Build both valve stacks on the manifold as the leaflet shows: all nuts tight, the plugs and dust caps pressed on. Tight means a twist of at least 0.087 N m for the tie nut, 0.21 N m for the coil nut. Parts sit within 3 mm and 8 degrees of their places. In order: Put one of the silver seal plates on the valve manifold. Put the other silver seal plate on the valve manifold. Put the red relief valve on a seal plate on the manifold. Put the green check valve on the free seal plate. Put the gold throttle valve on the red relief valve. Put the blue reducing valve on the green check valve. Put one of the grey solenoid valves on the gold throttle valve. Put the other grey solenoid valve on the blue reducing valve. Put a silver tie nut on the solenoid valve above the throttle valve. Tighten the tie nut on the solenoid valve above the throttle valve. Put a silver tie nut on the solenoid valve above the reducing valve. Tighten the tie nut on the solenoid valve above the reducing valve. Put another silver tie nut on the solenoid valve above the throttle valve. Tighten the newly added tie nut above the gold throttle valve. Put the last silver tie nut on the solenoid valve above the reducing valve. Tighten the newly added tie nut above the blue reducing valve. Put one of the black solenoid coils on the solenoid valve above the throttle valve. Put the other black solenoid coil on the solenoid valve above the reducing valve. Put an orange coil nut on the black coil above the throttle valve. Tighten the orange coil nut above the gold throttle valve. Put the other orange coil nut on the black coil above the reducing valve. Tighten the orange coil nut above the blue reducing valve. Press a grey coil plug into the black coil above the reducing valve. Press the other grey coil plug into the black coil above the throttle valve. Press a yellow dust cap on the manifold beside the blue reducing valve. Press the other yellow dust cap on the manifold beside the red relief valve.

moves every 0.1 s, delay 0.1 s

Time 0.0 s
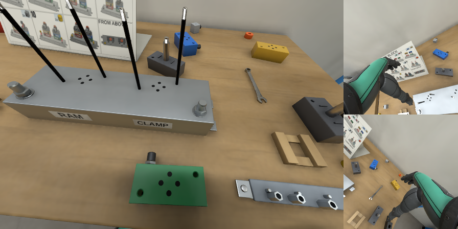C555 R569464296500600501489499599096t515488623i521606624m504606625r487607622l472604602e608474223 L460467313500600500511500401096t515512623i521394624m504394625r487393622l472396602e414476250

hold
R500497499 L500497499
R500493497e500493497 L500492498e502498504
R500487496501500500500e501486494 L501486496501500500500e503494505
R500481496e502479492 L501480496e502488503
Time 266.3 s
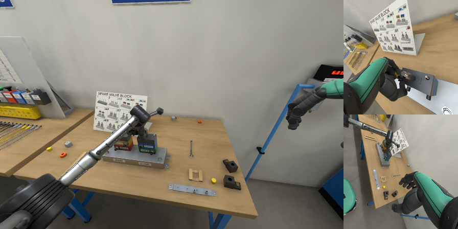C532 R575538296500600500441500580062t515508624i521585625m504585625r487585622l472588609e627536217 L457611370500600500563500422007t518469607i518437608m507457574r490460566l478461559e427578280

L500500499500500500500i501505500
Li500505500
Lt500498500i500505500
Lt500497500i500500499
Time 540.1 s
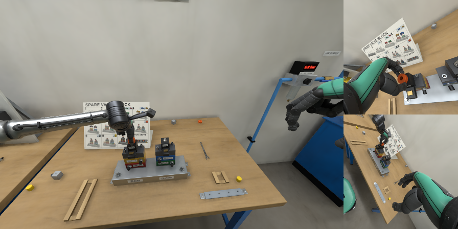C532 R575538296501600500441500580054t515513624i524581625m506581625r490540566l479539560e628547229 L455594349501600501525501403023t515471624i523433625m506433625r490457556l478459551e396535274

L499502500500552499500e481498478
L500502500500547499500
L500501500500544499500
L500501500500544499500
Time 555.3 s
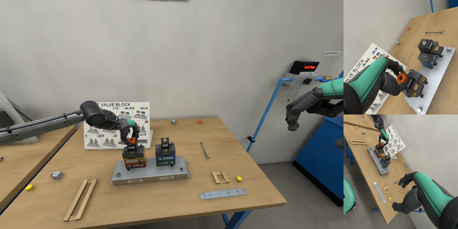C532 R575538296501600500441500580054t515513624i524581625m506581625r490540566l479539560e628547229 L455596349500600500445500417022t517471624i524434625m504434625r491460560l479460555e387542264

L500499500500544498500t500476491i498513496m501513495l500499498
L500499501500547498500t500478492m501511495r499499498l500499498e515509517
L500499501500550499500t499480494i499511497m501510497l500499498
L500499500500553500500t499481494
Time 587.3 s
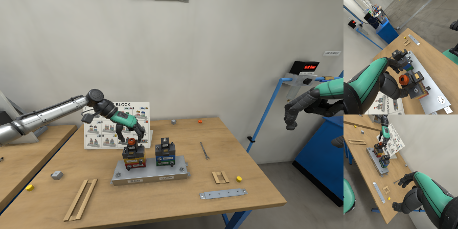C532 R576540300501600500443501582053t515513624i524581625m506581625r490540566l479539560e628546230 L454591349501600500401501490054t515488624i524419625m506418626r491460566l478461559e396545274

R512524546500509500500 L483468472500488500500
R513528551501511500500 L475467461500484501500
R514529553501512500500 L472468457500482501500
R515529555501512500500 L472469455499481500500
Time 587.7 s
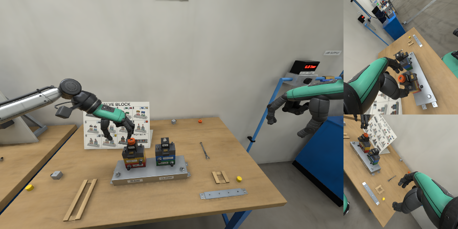C532 R581551321500600499455501590052t515513624i524580625m506580625r490540566l479539560e628542235 L446578335500600501405500469054t515488624i524419625m506418626r491460566l478461559e383540258

R515530556501512499500 L473470455499481500500
R515530557501512499500 L473469455499481500500
R515530557502512500500 L472469455499481500500
R515530556502512500500 L472469455499481500500
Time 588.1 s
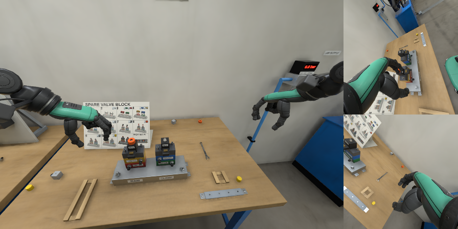C532 R587563344500600499471501596052t515513624i524580625m506580625r490540566l479539560e627537247 L434565316500600501417501444054t515488624i524419625m506418626r491460566l478461559e373537234

R515530555502512499500 L472469455499481500500
R515529556501512499500 L472469455499481500500
R516530556501512499500e483491540 L472469455499481500500e501499470
R516530557501512499500e479492542 L473469455498481500500e506507455
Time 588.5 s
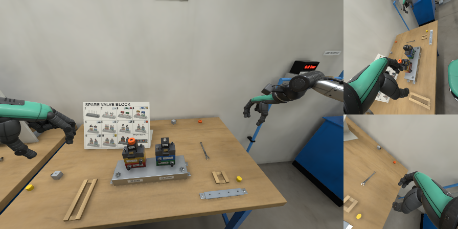C532 R593576368500600498487502599052t515513624i524580625m506580625r490540566l479539560e621535264 L423552298500600501435500424054t515488624i524419625m506418626r491460566l478461559e372537212

R516528558502513499500e474496544 L472469455499481500500e509506456
R514529556502512500500e468502546 L475473459499483500500e509505464
R515529554502512499500 L480478467499486501500
R513524550502510499500 L486483478499490500500
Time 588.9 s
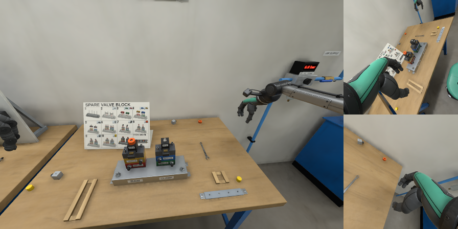C532 R600588391499600499504501600052t515513624i524580625m506580625r490540566l479539560e608535283 L413541281500600501455501410054t515488624i524419625m506418626r491460566l478461559e376541197

R511520543502509499500 L491490487499494500500
R508515531502507499500 L495495494
R505509521501505499500
R503504511 L499499499499500500500
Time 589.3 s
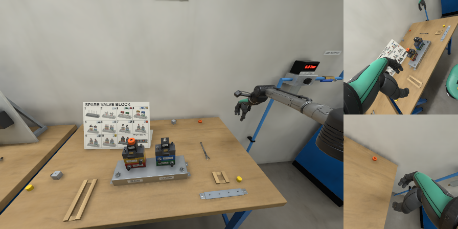C532 R603595404499600499514501599052t515513624i524580625m506580625r490540566l479539560e590541297 L411538277500600500460500408054t515488624i524419625m506418626r491460566l478461559e376541194

hold
hold
hold
R500501501 L501501500
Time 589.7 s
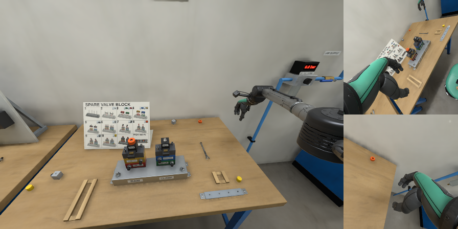C532 R603596405500600500514500599052t515513624i524580625m506580625r490540566l479539560e587542298 L411538277500600500460500408054t515488624i524419625m506418626r491460566l478461559e376541194

R500506501e502508500 L500505500e502500496
R499513501e507518499 L499512501e503504493
R500521500e511528498 L499519501e504510493
R501525501e510531498 L500523501500500500500e505513491
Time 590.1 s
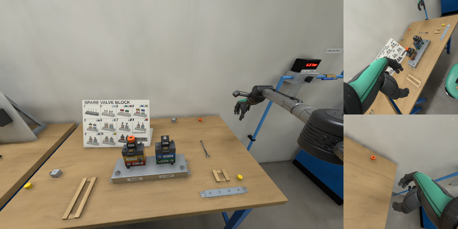C532 R603596404500600500514500599052t515513624i524580625m506580625r490540566l479539560e589544297 L411538276500600500460500408054t515488624i524419625m506418626r491460566l478461559e378538191

R500528501e508532499 L501527501e507513489
R500524500e508529499 L500523500e506514492
R499519500e509525499 L500518500e504514496
R500518500e509525499 L500518500e504515497
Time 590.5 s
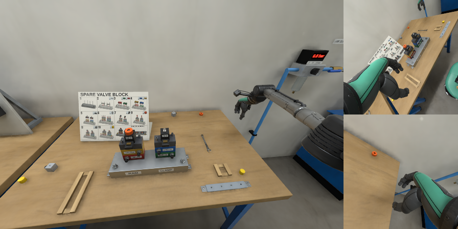C534 R604598401500600500515500599052t515513624i524580625m506580625r490540566l479539560e593547293 L411539273500600499460499408054t515488624i524419625m506418626r491460566l478461559e380535184

R500519500e508527500 L500519500e504516498
R500520500499500500500e508527500 L500520500e505517497
R500520500e508528500 L500520500e505518498
R499522500e508531500 L500522500e505520499
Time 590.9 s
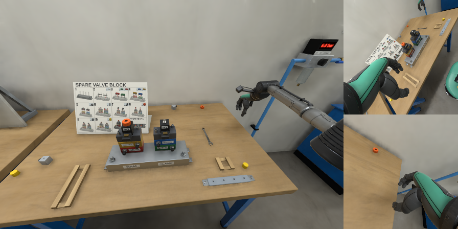C536 R604596397500600499515501599052t515513624i524580625m506580625r490540566l479539560e597548289 L412538269500600499460499408054t515488624i524419625m506418626r491460566l478461559e383532179

R500521500e508532499 L500521500e505521499
R500521500e508533499 L500521499e505521499
R500519500e508534499 L500521499e505522499
R500518499e507535500 L500519499e505523501
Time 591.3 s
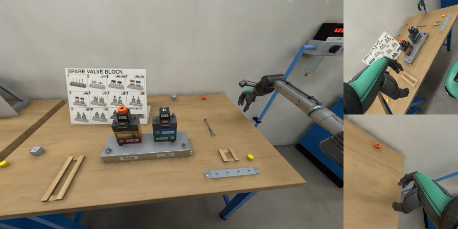C539 R605593392500600499515501599052t515513624i524580625m506580625r490540566l479539560e601550283 L412535264500600499460499408054t515488624i524419625m506418626r491460566l478461559e386529173

R500512500501500500500e507532500 L500514499e503522503
Re503523500 L500507498e503514501
R500498499
L500499498
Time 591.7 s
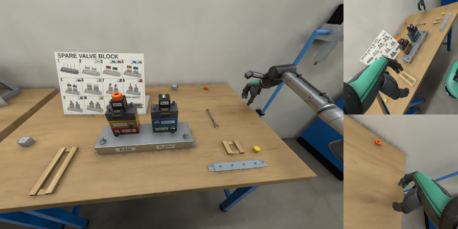C541 R606587387500600500515500599052t515513624i524580625m506580625r490540566l479539560e603551279 L413530260500600500460500408054t515488624i524419625m506418626r491460566l478461559e387527169

hold
R499503500 L500501500500500500500
hold
B502499502
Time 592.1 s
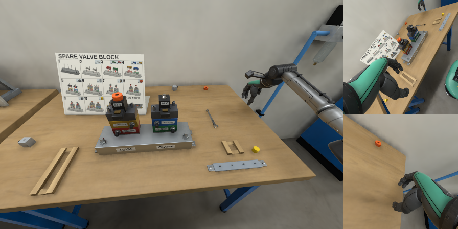C541 R606588388500600500515500599052t515513624i524580625m506580625r490540566l479539560e603552280 L413530260500600500460500408054t515488624i524419625m506418626r491460566l478461559e387527170

B507497507
B515493515
B523489524
B531486531
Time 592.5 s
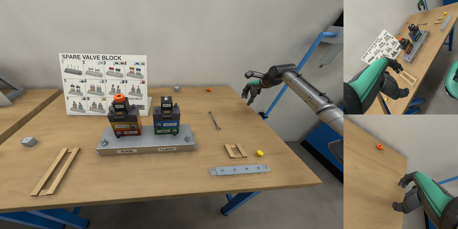C541 R606587388500600500515500599052t515513624i524580625m506580625r490540566l479539560e603552281 L413531260500600500460500408054t515488624i524419625m506418626r491460566l478461559e388527171

L501501503 B536484536
B539483539
B540482540
B539483539
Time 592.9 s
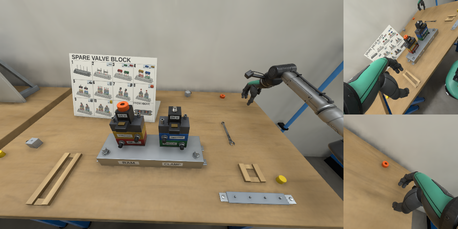C541 R605588388500600500515500599052t515513624i524580625m506580625r490540566l479539560e603552280 L413531260500600500460500408054t515488624i524419625m506418626r491460566l478461559e387527170

B535484537
B530486531
B524489524
B516493516
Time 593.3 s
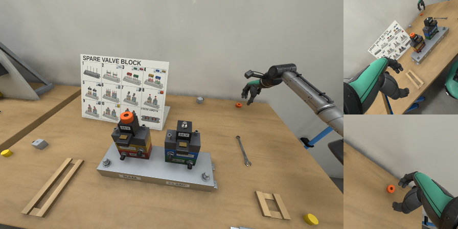C541 R605588388500600500515500599052t515513624i524580625m506580625r490540566l479539560e602551279 L413531260500600500460499408054t515488624i524419625m506418626r491460566l478461559e387527169

hold
hold
hold
hold
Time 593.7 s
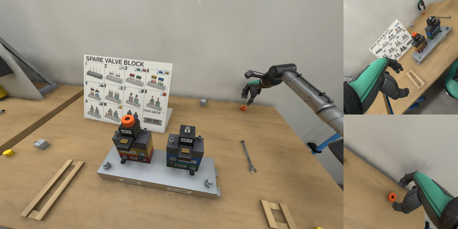C541 R606588388500600500515500599052t515513624i524580625m506580625r490540566l479539560e603552280 L413531260500600500460500408054t515488624i524419625m506418626r491460566l478461559e387527170

hold
hold
hold
hold
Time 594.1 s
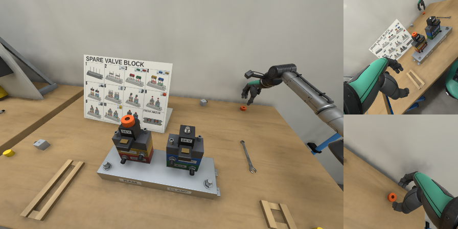C541 R605588388500600500515500599052t515513624i524580625m506580625r490540566l479539560e603552280 L413531260500600500460500408054t515488624i524419625m506418626r491460566l478461559e387527170

R501508497
R502519496500501500500t500503500i500497500m500498500
R502525497t500504500i500498500m500499500
R501523498500501500500t501516498i500493499m500493499r500500498l500500498
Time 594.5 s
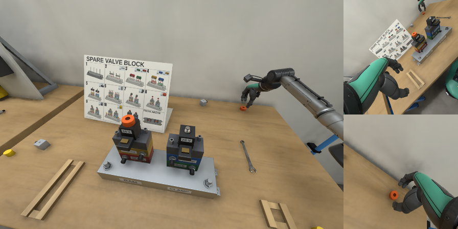C541 R606594387500600500516500599048t515515624i524578625m506579625r490540566l479539560e603554278 L413531260500600500460500408054t515488624i524419625m506418626r491460566l478461559e387527170

R500520499t500502500i500497500m500497500r499500500l501500500
R500515499t500511498i500493499m500494499r500500499l500500499
R500508499t499494501i500501501m500501501r500500501l500500501
Rm500501501
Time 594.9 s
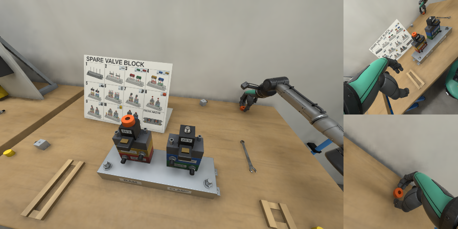C541 R606601386500600500516500599034t516525623i524573625m506574624r490540565l478539559e603556278 L413531260500600500460500408054t515488624i524419625m506418626r491460566l478461559e387527170

hold
Rt500502500i500497500m500498500
Rt500510500i500491500m500492500
Rt500503500i500497500m500497500
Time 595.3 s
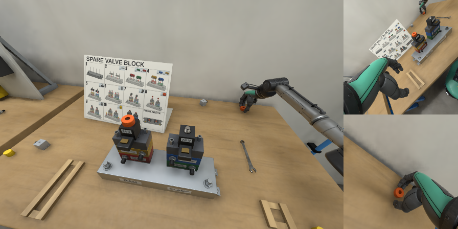C541 R606601386500600500516500599036t515522624i524572626m506573625r490540566l478539559e603556278 L413531260500600500460500408054t515488624i524419625m506418626r491460566l478461559e387527170

Rt501510498i500495499m500495499r500500499l501500499
R500500500t500501500i500497500m500498500r500500501l501500500
Rt500503500i500495500m500495500r500500501
Rt500503500i500498500m500498500r500500501
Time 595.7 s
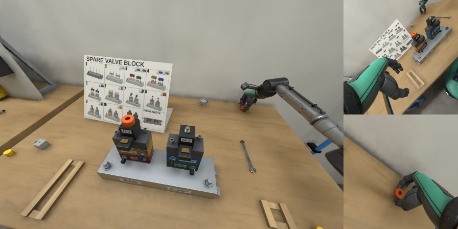C541 R606601386500600500516500599027t515526624i524568626m506569625r490540566l479539559e603556278 L413531260500600500460500408054t515488624i524419625m506418626r491460566l478461559e387527170

Rt502519494i499493497m500493497r500500498l500500498
Rt503532487i498486495m499487494r500500497
Rt504534485i498483494m499485493r500500497l500500497
Rt503533486i497481494m500482493r500500497
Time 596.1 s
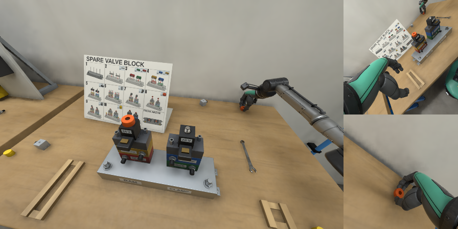C541 R606601386500600500516500599023t516530623i524567625m505568625r490540564l479539557e603556278 L413531260500600500460500408054t515488624i524419625m506418626r491460566l478461559e387527170

Rr500500497l501501498
Rr500500497l501501498
Rt503532486i498482494m499483493r500500497l500501498
Rt503530488i498484495m499485494r500500497l500500498
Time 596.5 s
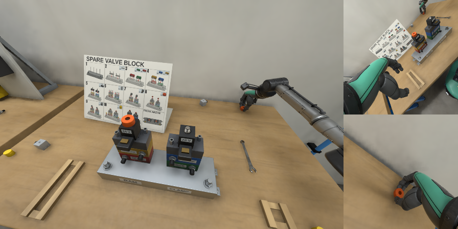C541 R606601386500600500516500599023t516529624i524567625m506568625r490540560l479540555e603556278 L413531260500600500460500408054t515488624i524419625m506418626r491460566l478461559e387527170

R500497500t502527490i498485496m499486495l500500498
R499487500500499500500t502526490i497486496m500487495r500501498l500501498
R497475497500496500500t502525491r500501498l500501498
R486466486500485500500t502524491i498487496m500488495
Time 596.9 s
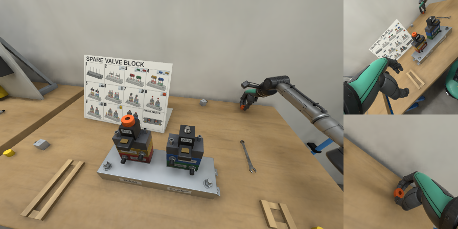C541 R606597386500600500515500599023t516529624i524567625m506568625r490540558l479541552e603556278 L413531260500600500460500408054t515488624i524419625m506418626r491460566l478461559e387527170

R475463474500473500500t502523492m500488496r499501499
R467461465500464501500t502522492i498488496
R463461462499460501500r500502499
R461461461499458501500
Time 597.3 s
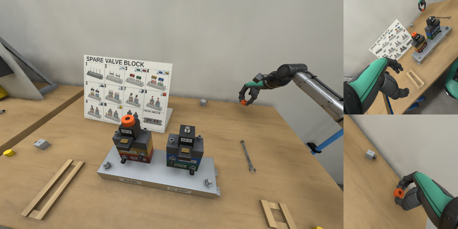C541 R593580373501600501468499595023t516529624i524567625m506568625r490541557l478541551e612552270 L413531260500600500460500408054t515488624i524419625m506418626r491460566l478461559e387527170

R461461461499457501500t502524491i498487496m500487495e506489496
R461461461499457501500t502526490i498485495
R463461462498458501500t502527489m499486494
R466465466498463501500
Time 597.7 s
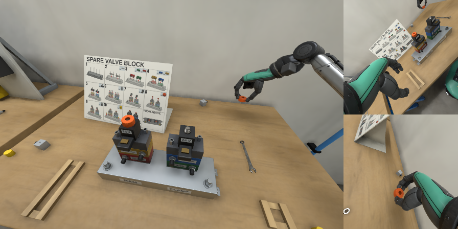C541 R577564357501600501420500560023t516529623i524567625m506568625r490543556l478541551e613549270 L413531260500600500460500408054t515488624i524419625m506418626r491460566l478461559e387527170

R472471472499469501500t502527490
R480480481499478501500
R488487488499486501500t502528489
R494494494
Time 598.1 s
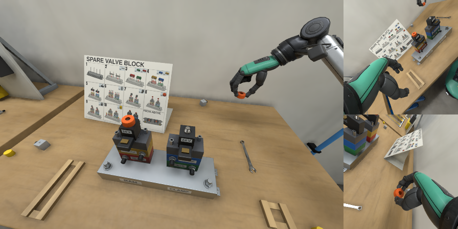C541 R568555348500600501405500530023t516529624i524567625m505567625r490543556l478541551e610547274 L413531260500600500460500408054t515488624i524419625m506418626r491460566l478461559e387527170

R498498498499498500500
Rt502527490
hold
hold
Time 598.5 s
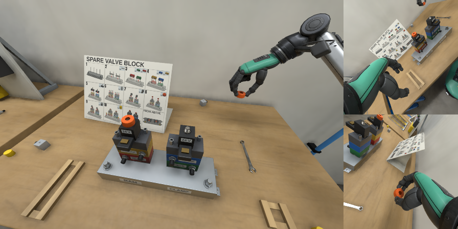C541 R568555348500600500404500529023t515529624i524567625m505567625r490543556l478541551e610547274 L413531260500600500460500408054t515488624i524419625m506418626r491460566l478461559e387527170

hold
B498499505
B492497518
B484494536
B478492551
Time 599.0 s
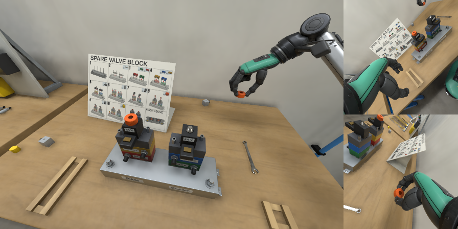C541 R568555348500600499404500529023t515529624i524566625m505567625r490543556l478541551e610547273 L413531260500600499460499408054t515488624i524419625m506418626r491460566l478461559e388527169

B475490559
R500499498 B475490558
B479492550
B486495534
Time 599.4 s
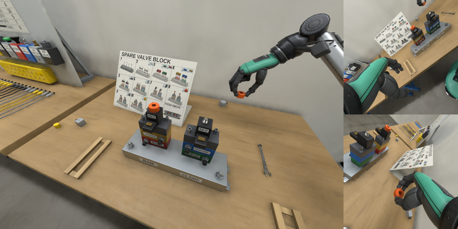C541 R568555348500600500404500529023t515529624i524566625m505567625r490543556l478541551e610547275 L413531260500600500460500408054t515488624i524419625m506418626r491460566l478461559e387527170

B494498516
hold
hold
hold
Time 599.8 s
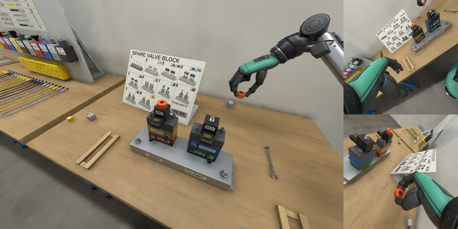C541 R568555348500600500404500529023t515529624i524566625m505567625r490543556l478541551e610547274 L413531260500600500460500408054t515488624i524419625m506418626r491460566l478461559e388527169

hold
R494496492500493500500
R486493486500486500500
R477488479500477500500
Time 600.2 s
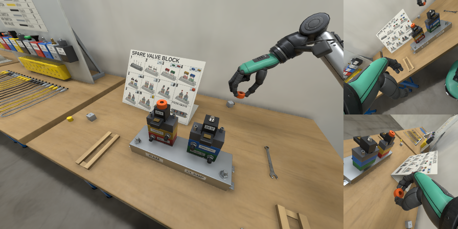C541 R565554345500600500402500519023t515529624i524566625m505567625r490543556l478541551e609547275 L413531260500600500460500408054t515488624i524419625m506418626r491460566l478461559e387527170

R472484472500469500500
R466482465500463500500e490488513
R463481461499460501500e492478511
R462481460499459501500e491473512
